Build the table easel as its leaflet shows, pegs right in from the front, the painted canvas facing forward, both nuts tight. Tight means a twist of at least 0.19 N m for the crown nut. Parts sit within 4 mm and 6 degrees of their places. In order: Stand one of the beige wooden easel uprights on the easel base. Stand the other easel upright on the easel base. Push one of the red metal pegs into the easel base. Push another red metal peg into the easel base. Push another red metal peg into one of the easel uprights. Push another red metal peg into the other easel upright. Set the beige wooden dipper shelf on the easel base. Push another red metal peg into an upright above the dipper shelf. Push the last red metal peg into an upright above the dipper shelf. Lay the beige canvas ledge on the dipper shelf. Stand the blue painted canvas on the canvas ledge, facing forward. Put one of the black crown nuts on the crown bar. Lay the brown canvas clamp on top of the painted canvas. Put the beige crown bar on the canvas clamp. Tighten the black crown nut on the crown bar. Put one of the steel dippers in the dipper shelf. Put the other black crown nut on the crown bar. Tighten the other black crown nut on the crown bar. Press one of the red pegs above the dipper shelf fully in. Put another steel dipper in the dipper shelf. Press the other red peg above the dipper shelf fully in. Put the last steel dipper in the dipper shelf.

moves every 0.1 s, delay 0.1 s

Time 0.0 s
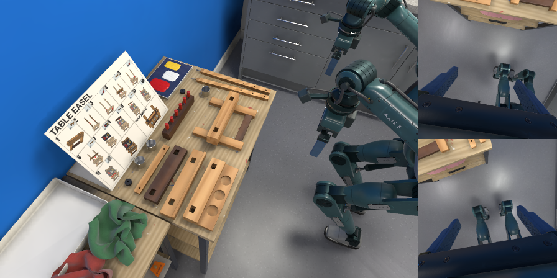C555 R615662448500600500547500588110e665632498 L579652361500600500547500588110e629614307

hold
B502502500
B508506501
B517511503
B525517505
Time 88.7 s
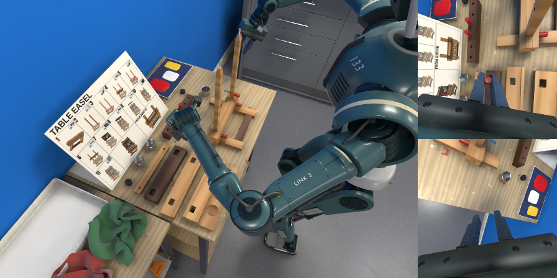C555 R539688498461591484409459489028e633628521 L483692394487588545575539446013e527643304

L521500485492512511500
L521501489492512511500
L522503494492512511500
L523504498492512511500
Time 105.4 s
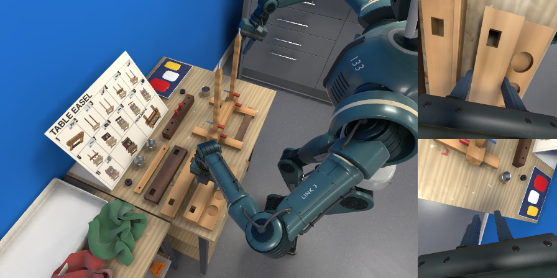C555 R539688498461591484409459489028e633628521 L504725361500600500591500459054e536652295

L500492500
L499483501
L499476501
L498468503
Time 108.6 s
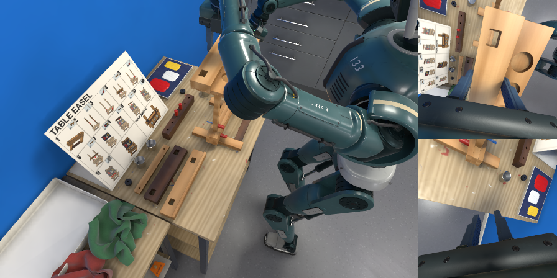C555 R539688498461591484409459489028e633628521 L514621416500600500592500461054e523585343

L518500540e507496537
L517500537e508497535
L515500534e509498532
L512501526e509500525
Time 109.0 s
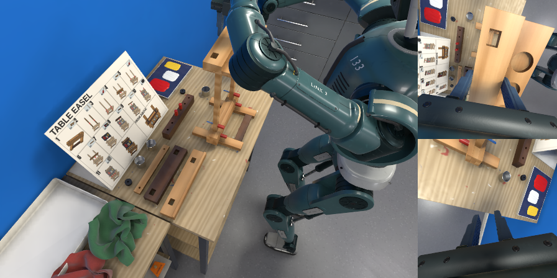C555 R539688498461591484409459489028e633628521 L520621430500600500592500461054e525584355

L508502519e507500517
L504504511
L502506505
L501506501
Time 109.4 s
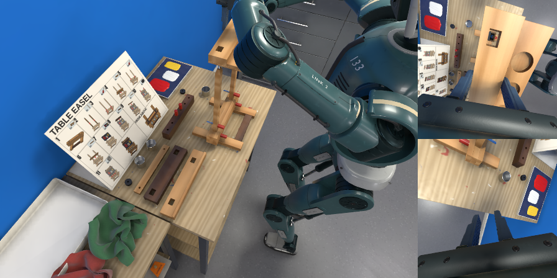C555 R539688498461591484409459489028e633628521 L523623438500600500592500461054e528584364

L500503500
hold
hold
hold
L501499500e503494499
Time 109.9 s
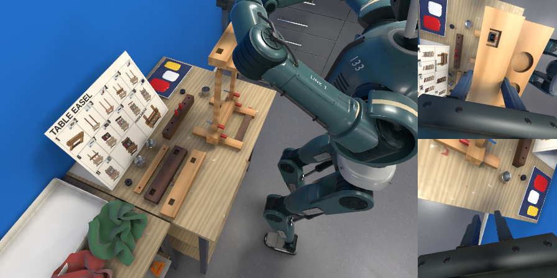C555 R539688498461591484409459489028e633628521 L523624438500600500592500461054e528585364

Le508485498
Le513478498
Le515477498
Le516477500
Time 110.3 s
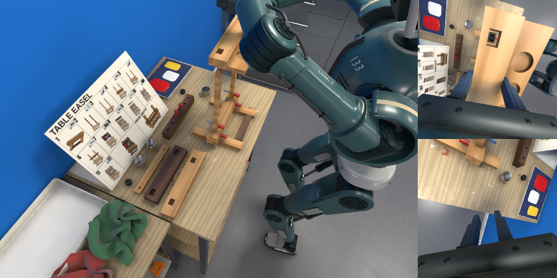C555 R539688498461591484409459489028e633628521 L524624438500600500592500461054e531580363

Le517478501
Le519480502
Le519482504
Le513488503
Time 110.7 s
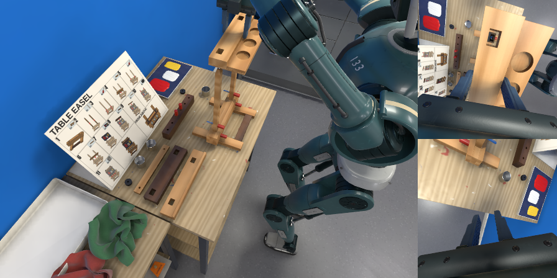C555 R539689498461591484409459489028e633628521 L524624438500600500592500461054e538570364

hold
hold
hold
L500500500
L501502500
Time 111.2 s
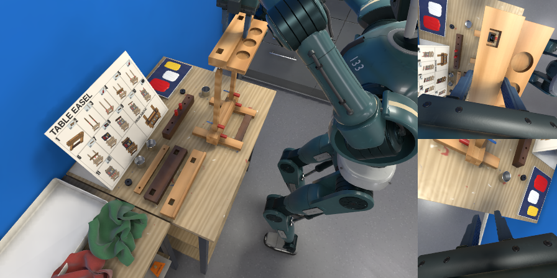C555 R539688498461591484409459489028e633628521 L523624438500600500592500461054e541567364

L501504500e495505499
L500505500e493507499
L500505500
L501504500
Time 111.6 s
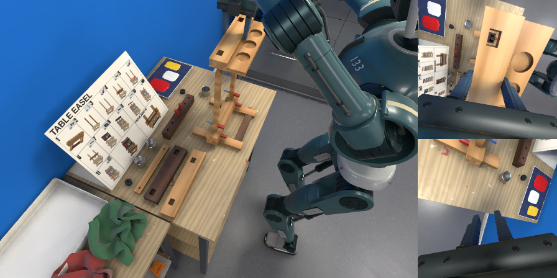C555 R539688498461591484409459489028e633628521 L524626438500600500592500461054e539569364

L501504500
L500505500
L500505500
L500505500
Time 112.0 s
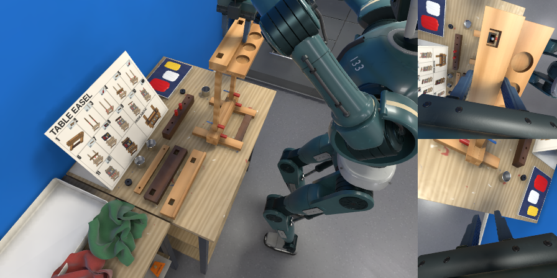C555 R539688498461591484409459489028e633628521 L524629438500600500592500461054e538570364

L500505500
L501505500
L501505500
L501505500
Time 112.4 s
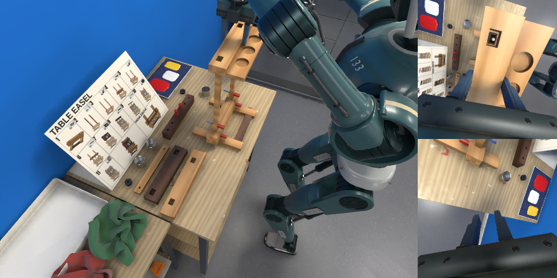C555 R539688498461591484409459489028e633628521 L524631438500600500592500461054e538571364

L500505500
L500504500
L500504500
L500504500
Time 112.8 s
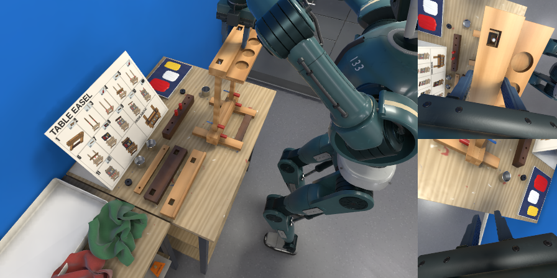C555 R539688498461591484409459489028e633628521 L524634438500600500592500461054e537572364

L500505500
L500505500
L500504499
L500504499
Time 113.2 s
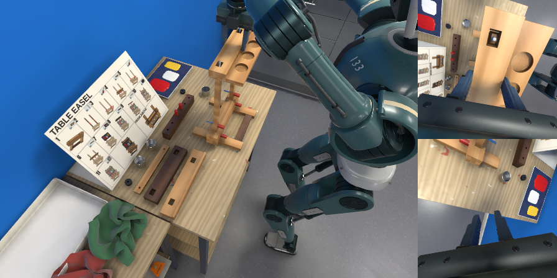C555 R539688498461591484409459489028e633628521 L524637439500600500592500461054e536573364

L500505500
L500505500
L500504500
L500504499e501499501
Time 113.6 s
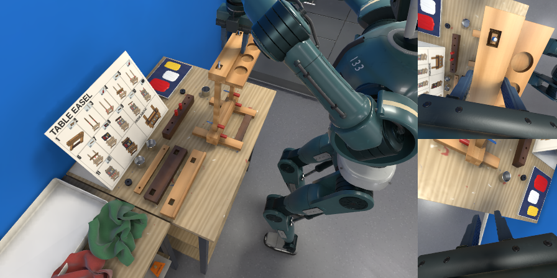C555 R539688498461591484409459489028e633628521 L524639438500600500592500461054e535574364

L500504499
L501504500
L501505500
L501505500
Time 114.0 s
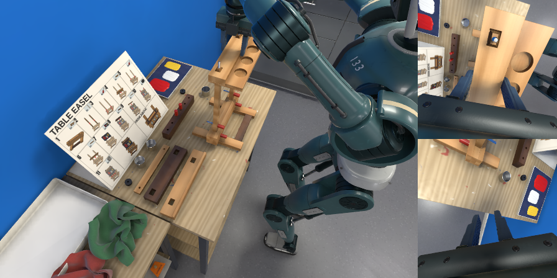C555 R539688498461591484409459489028e633628521 L524641438500600500592500461054e535574365

L501505500
L501505500
L500505500
L500503500
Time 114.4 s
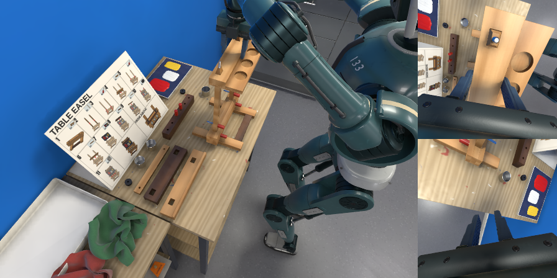C555 R539688498461591484409459489028e633628521 L524644438500600500592500461054e535575365

L500501500
hold
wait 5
L501500499
L500502499
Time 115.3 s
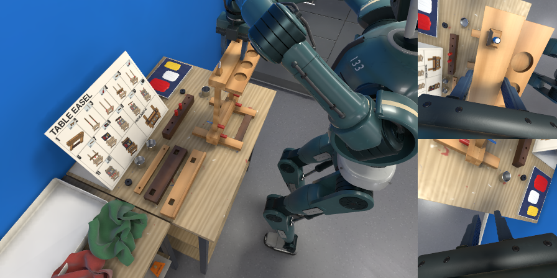C555 R539688498461591484409459489028e633628521 L524645438500600500592500461054e534575365

L500504500
L500504500
L501504500
L500505499
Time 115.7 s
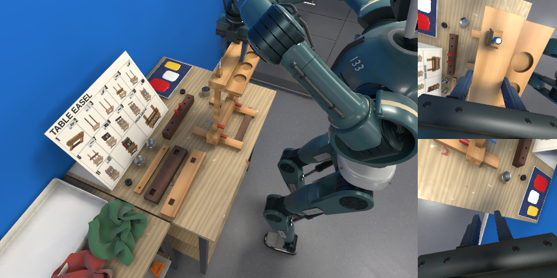C555 R539688498461591484409459489028e633628521 L524647438500600500592500461054e534576365

L500505499
L500505499e501500501
L500505500e501500502
L501504500e500501501
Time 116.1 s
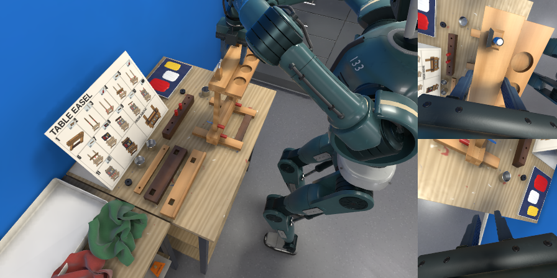C555 R539688498461591484409459489028e633628521 L524650438500600500592500461054e533577365

L501504500e499502501
L500505500e499502501
L500505500e499502501
L500505500e499502501
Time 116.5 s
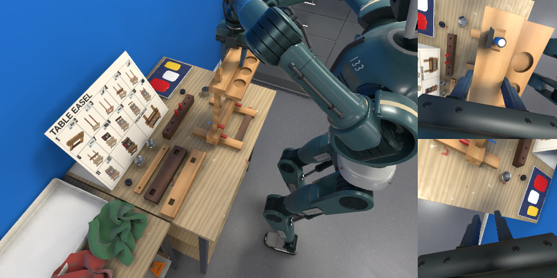C555 R539688498461591484409459489028e633628521 L524652438500600500592500461054e533578366

L500504499e499501501
L501504499e499501501
L501504500e499502501
L500505500e500502501
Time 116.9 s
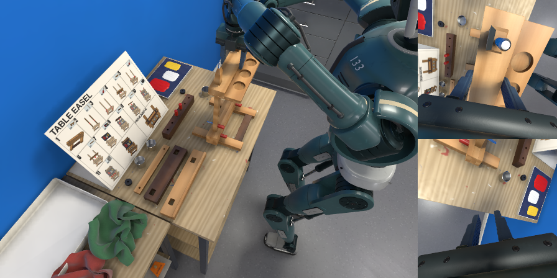C555 R539688498461591484409459489028e633628521 L524655438500600500592500461054e533578366

L500504500e500502501
L500504500e499502501
L500504500e499502501
L500505500e499502501
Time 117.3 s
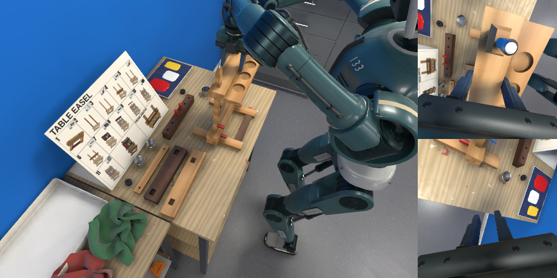C555 R539688498461591484409459489028e633628521 L524657438500600500592500461054e532579367

L500505500e499502501
L500505500e499502501
L500505500e500502501
L500504500e500502501
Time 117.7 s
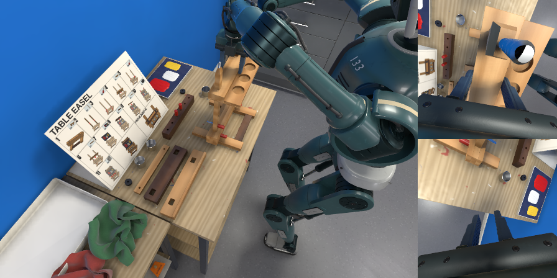C555 R539688498461591484409459489028e633628521 L524660438500600500592500461054e532580367

L500504500e499502501
L500504500e499502501
L500504499e499502501
L500504500e499502501
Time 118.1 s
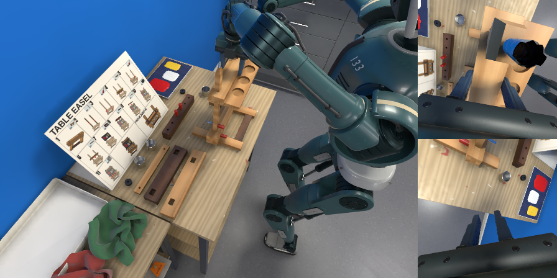C555 R539688498461591484409459489028e633628521 L524662438500600500592500461054e531581368

L500505500e499502502
L500505500e500502502
L501505500e500502501
L501504500e500502501
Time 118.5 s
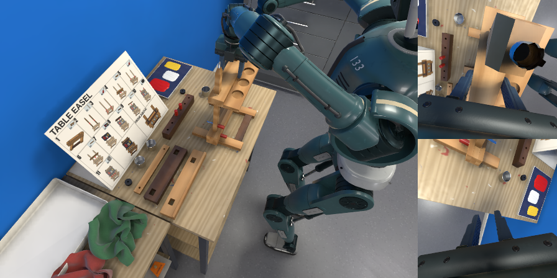C555 R539689498461591484409459489028e633628521 L524665438500600500592500461054e531583368

L501504499e499502501
L500504499e499502501
L500505499e499502501
L501505500e500502502
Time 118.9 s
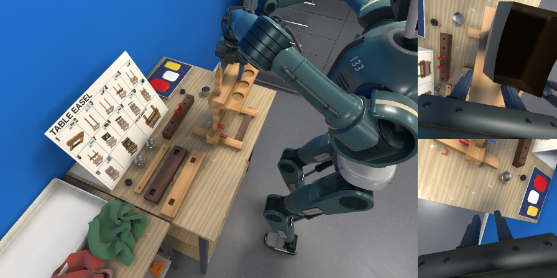C555 R539688498461591484409459489028e633628521 L524667438500600500592500461054e531583369

L501505500e500502502
L500505500e499502502
L500505500e499503502
L500504500e500503502
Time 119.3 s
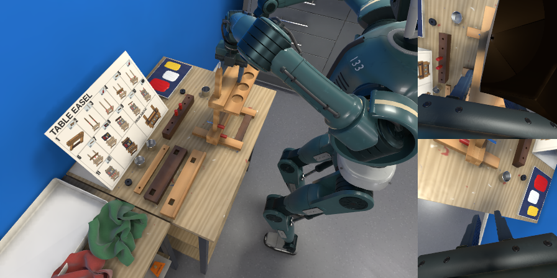C555 R539688498461591484409459489028e633628521 L524670438500600500592500461054e530584369

L501504501e500503502
L501504501e500502502
L500504500e499502502
L500504500e499502501
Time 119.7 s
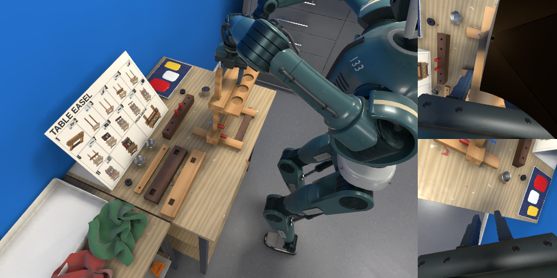C555 R539688498461591484409459489028e633628521 L524672438500600500592500461054e530586370

L500504500e499502501
L501505500e500503502
L501505500e500503502
L501505500e499503501
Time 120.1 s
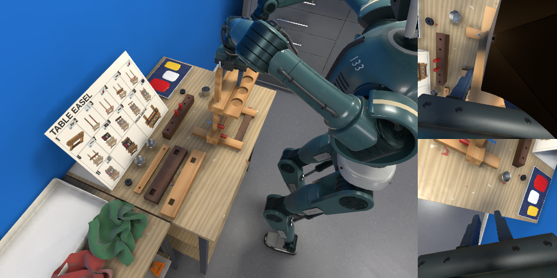C555 R539688498461591484409459489028e633628521 L524674438499600500592500461054e530587371

L500505499e499502501
L500505499e499502501
L500504499e499502501
L500504500e499503501
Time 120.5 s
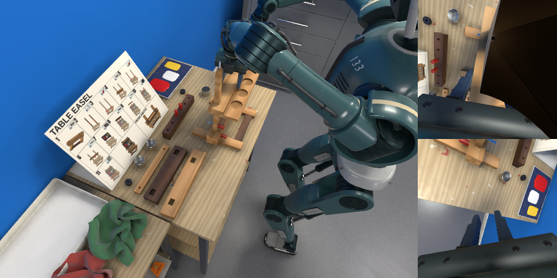C555 R539688498461591484409459489028e633628521 L524677438500600500592500461054e529588371

L500505500e500503501
L500505500e500503501
L500504499e499502501
L501504499
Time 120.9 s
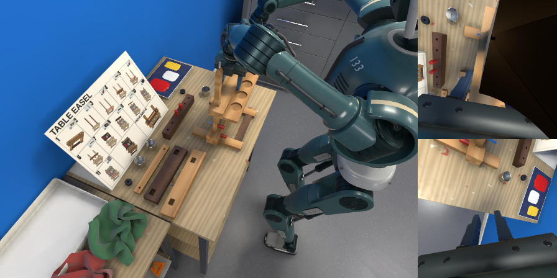C555 R539688498461591484409459489028e633628521 L524680438500600500592500461054e529589372

L500504500
L500505500
L500504500e496507499
L500504499
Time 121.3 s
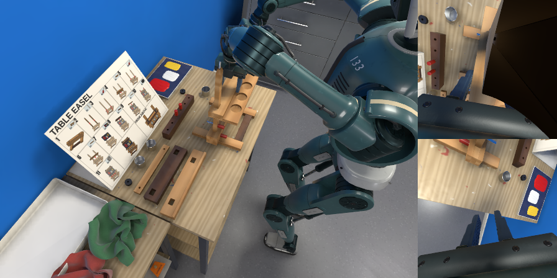C555 R539688498461591484409459489028e633628521 L524682438500600500592500461054e529591372

L500505500
L500505500
L500504500
L500504500
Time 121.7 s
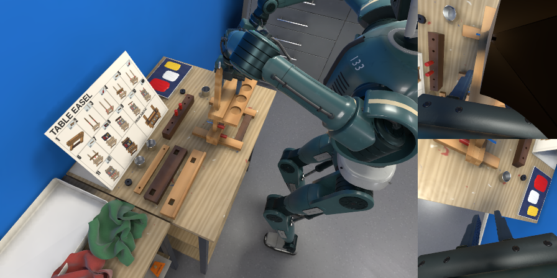C555 R539688498461591484409459489028e633628521 L524685438500600500592500461054e527593372

L500504501
L500504501
L500504500
L500505500
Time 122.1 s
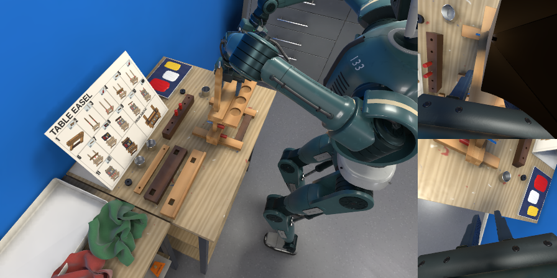C555 R539688498461591484409459489028e633628521 L524687438500600500592500461054e527595373

L500505500
L501505500
L501504500
L501504500
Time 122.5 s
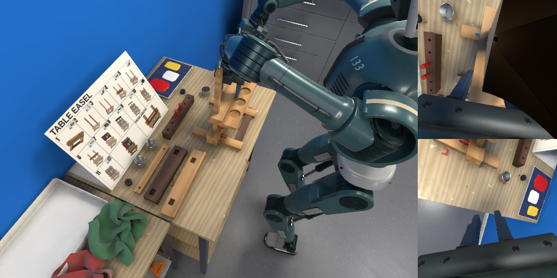C555 R539688498461591484409459489028e633628521 L524689438500600500592500461054e527596373

L500505500e497508498
L500505500
L500505500
L500504500
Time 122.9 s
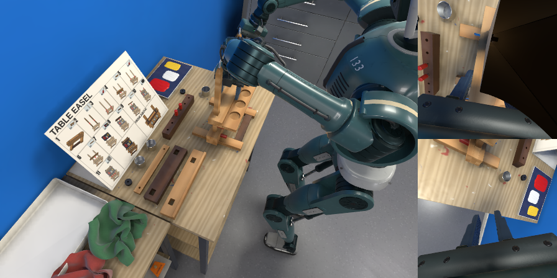C555 R539688498461591484409459489028e633628521 L524692438500600500592500461054e526599373

L501504500
L501505500e497508498
L501505500
L500505500
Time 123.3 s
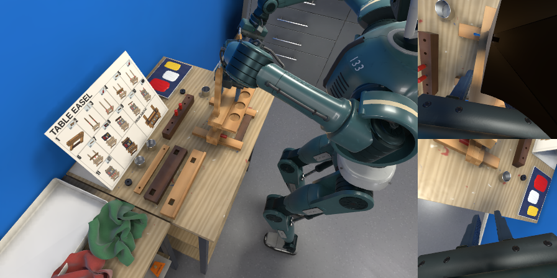C555 R539688498461591484409459489028e633628521 L524694438499600500592501461054e525601373

L500505500
L500505500500500499500
L500504501
L500503501
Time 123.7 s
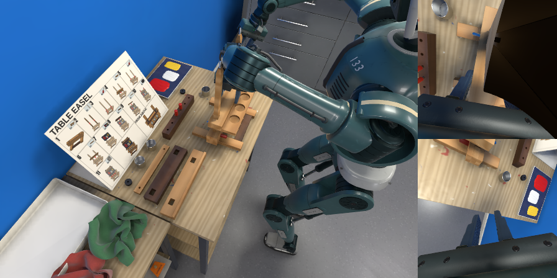C555 R539688498461591484409459489028e633628521 L524697438500600500592500461054e525604373

L501503500
L501503500
L500503500
L500502500
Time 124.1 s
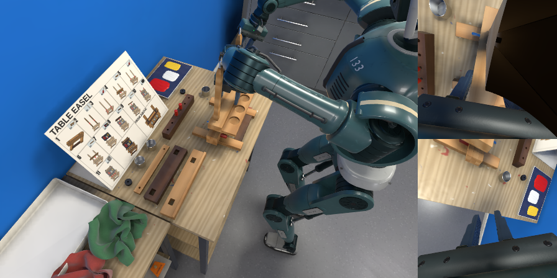C555 R539688498461591484409459489028e633628521 L524699438500600500592500461054e525605373

L500502500
L500502500
hold
L500499500
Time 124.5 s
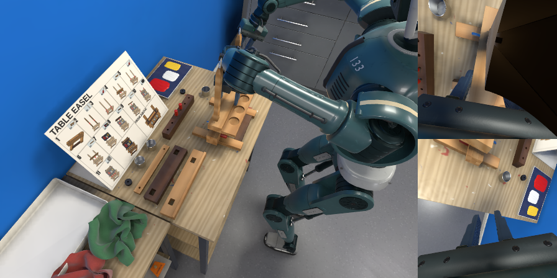C555 R539688498461591484409459489028e633628521 L524700438500600500592500461054e525606374

hold
hold
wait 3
L501500500500500500518
hold
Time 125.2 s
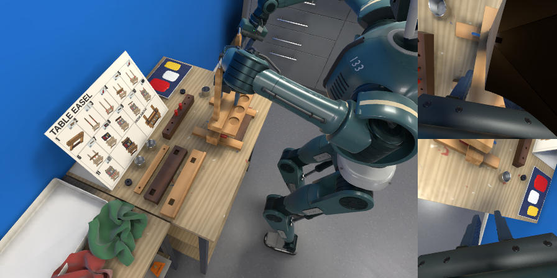C555 R539688498461591484409459489028e633628521 L524700438500600500592500461054e524606374

hold
hold
hold
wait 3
R497500499499501500500 L500497499
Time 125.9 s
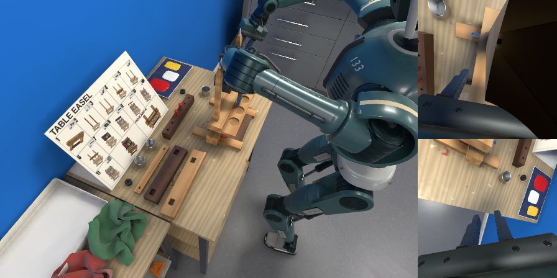C555 R539688498461591484409459489028e633628521 L524700438500600500592500461072e524606374

R494500497497502499500 L500492499
R489501494495504499500 L503485498
R485502492494505499500 L508481496
R482502491493506498500 L519481493
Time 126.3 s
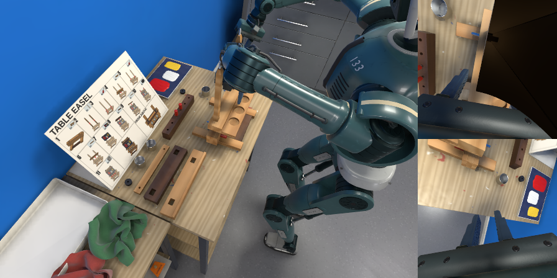C555 R535689496461590481409460495028e630629520 L525695437500600500592500461072e524603372

R481501491492507498500 L529484489500500500495e505478495
R482501491492507498500 L535488483e506476495
R482502491492507498500 L535491478500500500486e505478492
R481501491492507499500 L525492471e501481485
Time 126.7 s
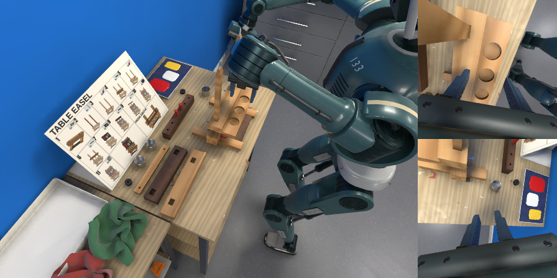C555 R527689492462589474407463509028e623631519 L538689432500600500592500461063e526594370

R481501490492507499500 L512495464499500499490e498484477
R481501490492507498500 L500496459
R481502490492506498500 L492497454500500500496
R480502491492507498500 L487497452501499500500e490497450
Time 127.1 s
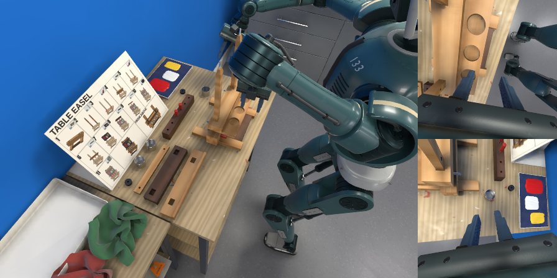C555 R519690488462586467408468523028e615634517 L542686416500600500592500461045e526587360

R480502491492507498500 L484498452501499499500e486511439
R480502491492507499500 L478500456503498498500e486527428
R481502491492507499500 L472501461507497498500e493537421
R482501492492507498500 L467501465509496498500e503535423
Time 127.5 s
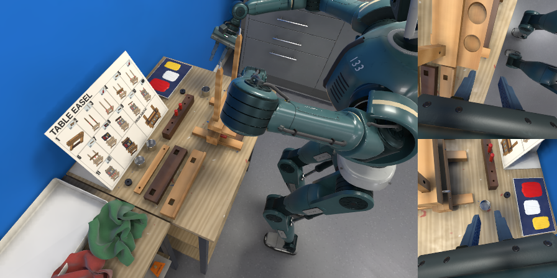C555 R510691484460583461410474535028e607636513 L533686396502600505593500464045e520591333

R482501492492507498500 L464501468511495498494e513531431
R482502490493506498500 L461502475512494498500e516525445
R483502487493505499500 L459503483512494498492
R483502483494505499500 L457503495513494497500
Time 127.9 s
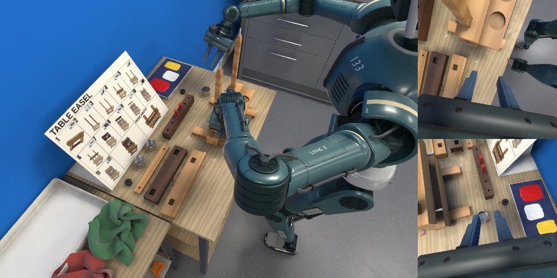C555 R501691479458579454414482548028e599639508 L515686383504597525596503472032e526606300

R485505481495504499500 L455503505514494497496
R484504480496504499500 L453501510515493497500
R485504479496504499500 L454501513515493497500
R485504478496503499500 L459500519513494498500e492512512
